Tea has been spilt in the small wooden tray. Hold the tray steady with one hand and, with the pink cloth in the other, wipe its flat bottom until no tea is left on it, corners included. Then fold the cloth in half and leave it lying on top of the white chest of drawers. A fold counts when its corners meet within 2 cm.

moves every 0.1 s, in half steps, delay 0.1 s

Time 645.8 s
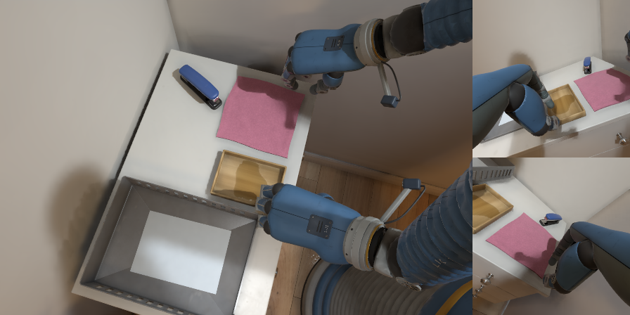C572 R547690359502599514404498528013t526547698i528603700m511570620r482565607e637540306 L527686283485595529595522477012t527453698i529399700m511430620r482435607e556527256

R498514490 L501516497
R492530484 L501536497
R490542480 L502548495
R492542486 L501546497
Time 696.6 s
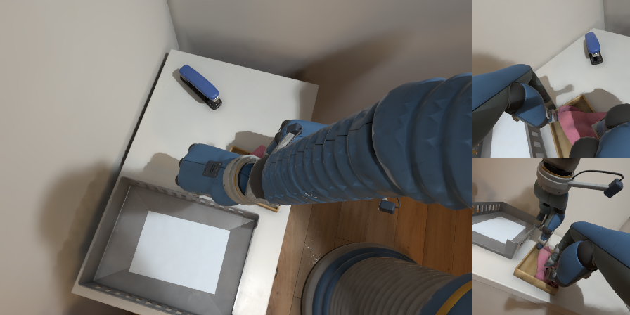C572 R525696302463593495411466530000t526562698i536584701m511572601r481569590e642559319 L489698297505600498593495463000t527438699i530412701m511428602r481431590e550529256

hold
R498506477501500502500
R488508458502500506500
R480508437503498507500
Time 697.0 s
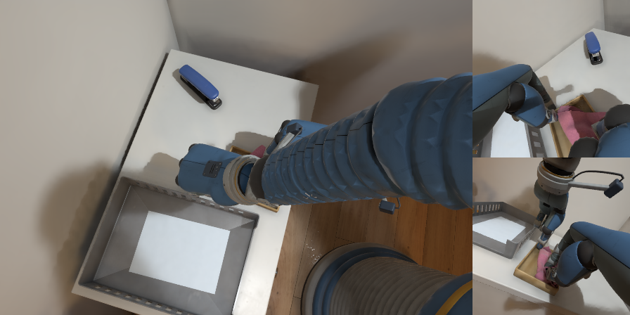C572 R524696301463593495411466530000t526562698i535584701m511572601r481569590e642559319 L489698297505600498593495463000t527438699i530412701m511428602r481431590e550529256

R477510430503498507500e464534480
R478508433e467534481
R480510443499500503500e472528483
R481510456 L504498499
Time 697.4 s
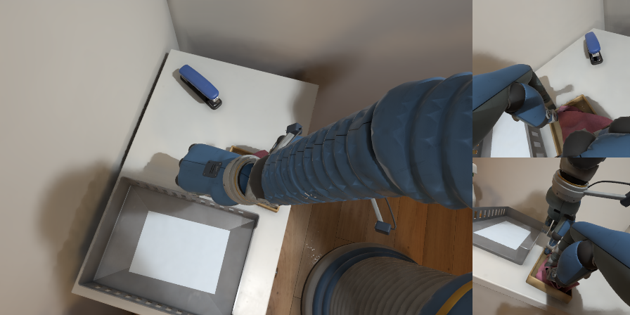C572 R520696291459591497412462529000t526563698i535584701m511572601r481569590e635561315 L489698297505600498593495463000t527438699i530412701m511428602r481431590e550529256

R481510469
R478510481
R477508490
R483508494
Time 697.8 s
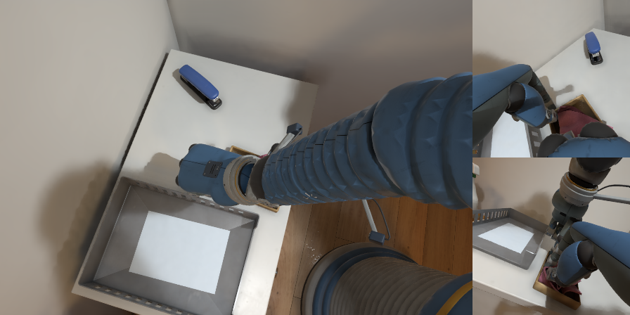C572 R517696289460591497412462530000t525562698i535584701m511572601r481569590e633561312 L489698297505600498593495463000t527438698i530412701m511428602r481431590e550529256

hold
R503510492
R513508490
R524508501
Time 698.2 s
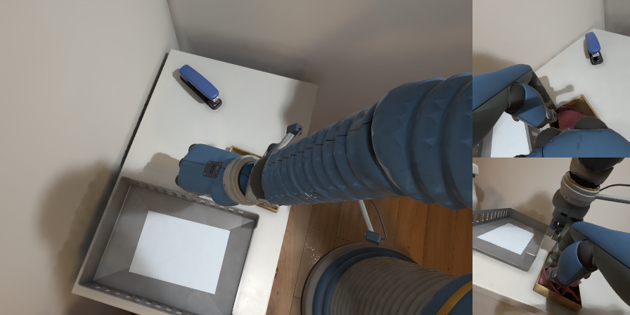C572 R516696289460591496412463530000t525563698i535584701m511572601r481569590e632562312 L489698297505600498593495463000t527438698i530412701m511428602r481431590e550529256

R533508517499498498500
R541508538499498496500
R541506555498498494500
R539506566497500493500 L501498497
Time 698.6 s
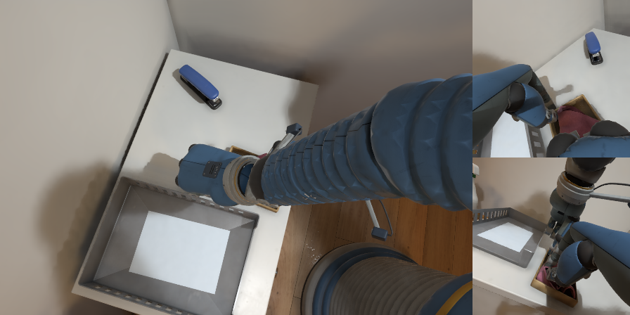C572 R519696291460592496412463529000t526563698i536584701m511572601r481569590e635561314 L489698297505600498593495463000t527438698i530412701m511428602r481431590e550529256

R535506568
R526506550 L501498497
R518506530
R511506511501500497500
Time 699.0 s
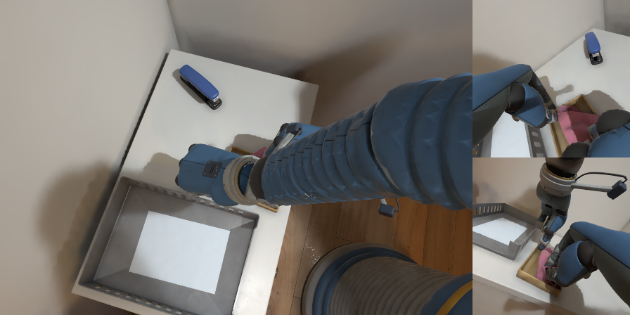C572 R524696300463593494411466530000t526563698i536584701m511572601r481569590e641560319 L489698297505600498593495463000t527438698i530412701m511428602r481431590e550529256

hold
L504498499
hold
hold
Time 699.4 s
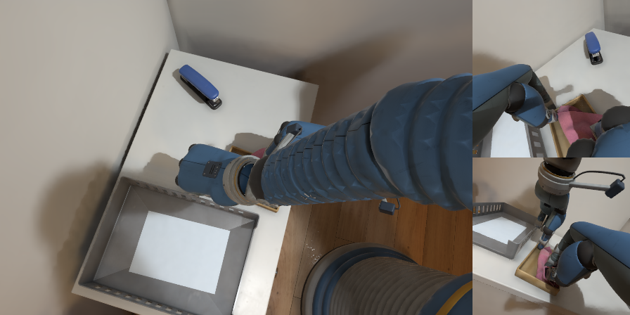C572 R524696301463593494411466530000t526563698i536584701m511572601r481569590e642560320 L489698297505600498593495463000t527438698i530412701m511428602r481431590e550529256

R518486514
R532466526
R546446551501500497500
R553434570502500495500
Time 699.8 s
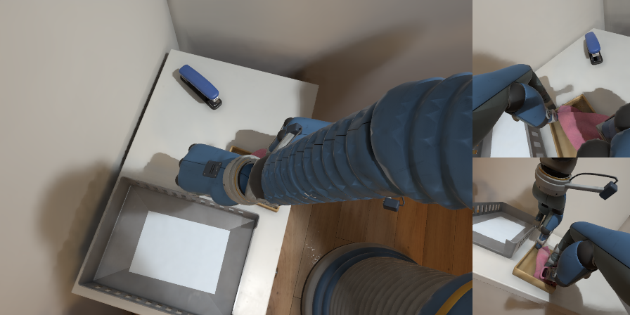C572 R527694304463593495411466530000t526562698i536584701m511572601r481569590e643558320 L489698298505600498593494463000t527438698i530412701m511428602r481431590e550529256

R556430588502500493500
R555428597503498490500 L501498497
R547420600502500489500
R538408599503500486500
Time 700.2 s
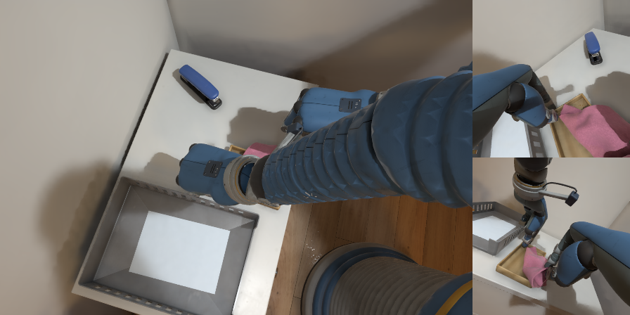C572 R537682319468595496409470529000t526562698i536584701m511572601r481569590e657545324 L489698298505600498593494463000t527438698i530412701m511428602r481431590e550529256

R521392588504500483500
R509380578505500481500
R497372570507500480500
R490366564507502480500
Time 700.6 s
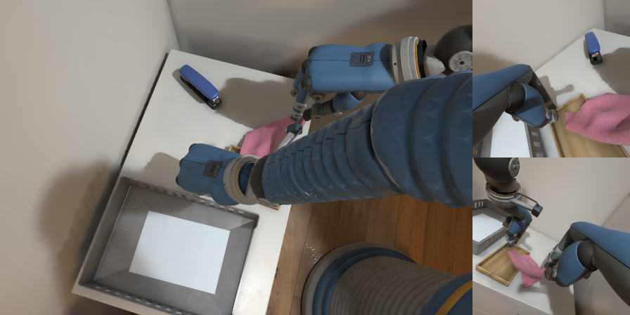C572 R539665333477597498407478528000t526562698i536584701m511572601r481569590e663529319 L489698298505600498593494463000t527438698i530412701m511428602r481431590e550529256

R482366559509500479500 L501498497
R474364553509500479500
R461366548510500477500
R452374538510502477500
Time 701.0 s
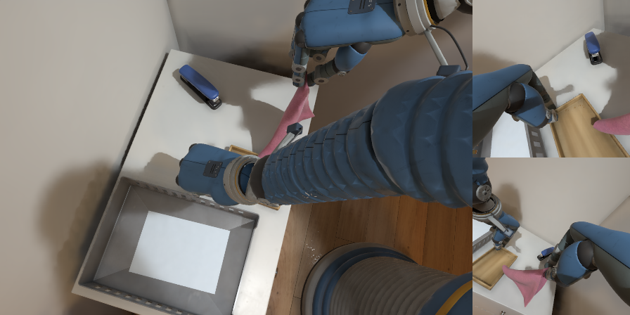C572 R536644343489599501405489528000t526562698i536584701m511572601r481569590e659516306 L489698298505600498593495463000t527438699i530412701m511428602r481431590e550529256

R461408522
R478448509
hold
R503496501503500501500
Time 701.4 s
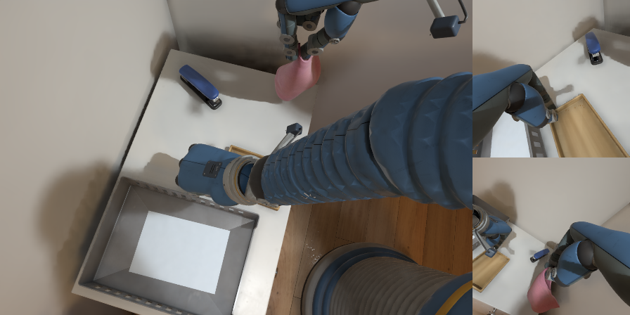C572 R531632346497600504404496528000t526562698i536584701m511572601r481569590e653513298 L489698297505600498593495463000t527438699i530412701m511428602r481431590e550529256

Rt502516495i498481493
Rt502510497i497487495m500500499r500500499
hold
hold
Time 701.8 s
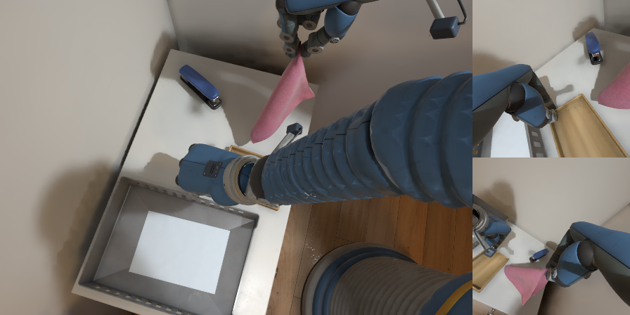C572 R531633346497600504404495528000t522562698i531585701m511572600r481569590e653513298 L489698297505600498593495463000t527438698i530412701m511428602r481431590e550529256

Rm500500501
Rr500500501
hold
hold
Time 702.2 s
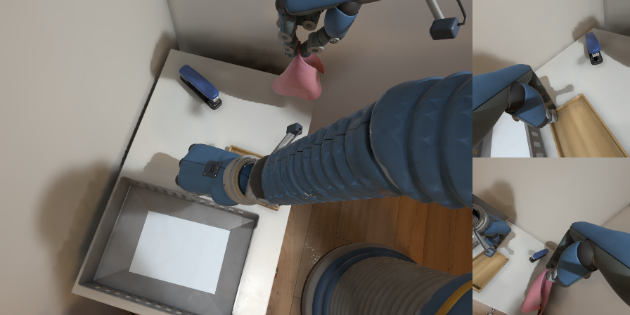C572 R531633346496600505404495528000t522562697i530585701m511572601r481569590e653513298 L489698297505600498593495463000t527438698i530412701m511428602r481431590e550529256

hold
hold
hold
hold
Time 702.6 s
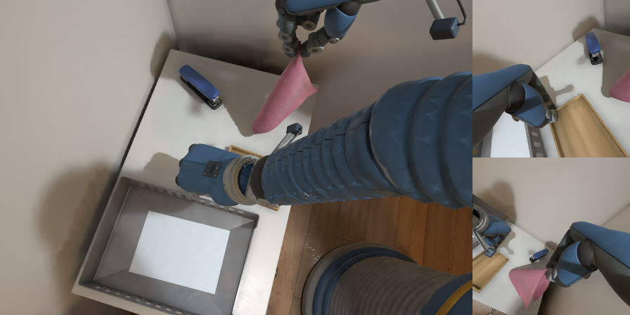C572 R531633346496600505404495528000t522562697i530585701m511572601r481569590e653513298 L489698297505600498593495463000t527438698i530412701m511428602r481431590e550529256

hold
hold
hold
hold
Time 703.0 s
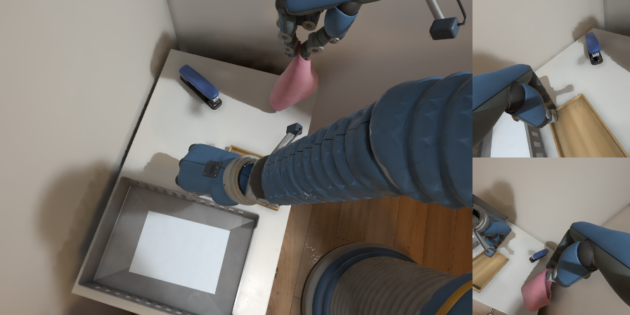C572 R531633346496600505404495528000t522562697i530585701m511572601r481569590e653513298 L489698297505600498593495463000t527438698i530412701m511428602r481431590e550529256

hold
hold
hold
hold
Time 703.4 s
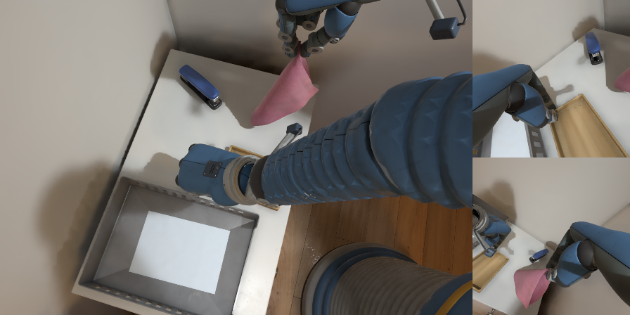C572 R531633346496600505404495528000t522562697i530585701m511572601r481569590e653513298 L489698297505600498593495463000t527438698i530412701m511428602r481431590e550529256

hold
hold
hold
hold
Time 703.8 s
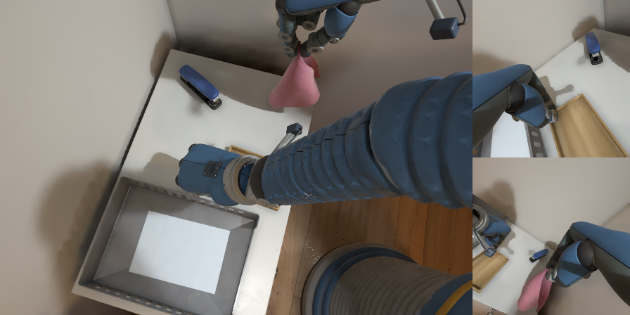C572 R531633346496600505404495528000t522562697i530585701m511572601r481569590e653513298 L489698297505600498593495463000t527438698i530412701m511428602r481431590e550529256

hold
hold
hold
hold
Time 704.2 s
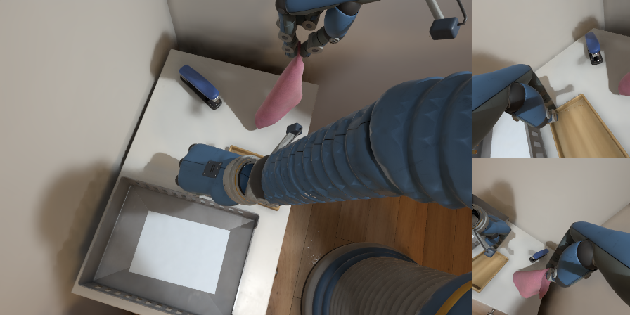C572 R531633346496600505404495528000t522562697i530585701m511572601r481569590e653513298 L489698297505600498593495463000t527438698i530412701m511428602r481431590e550529256

hold
hold
hold
hold
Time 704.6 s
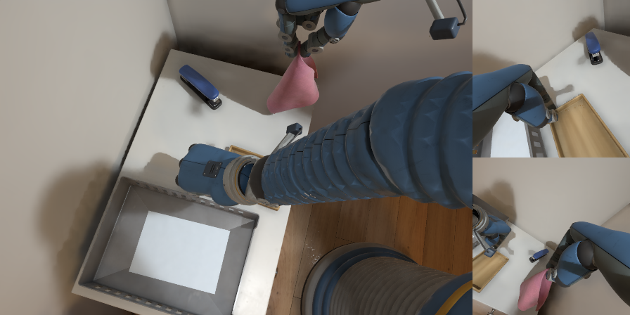C572 R531633346496600505404495528000t522562697i530585701m511572601r481569590e653513298 L489698297505600498593495463000t527438698i530412701m511428602r481431590e550529256

hold
hold
hold
hold
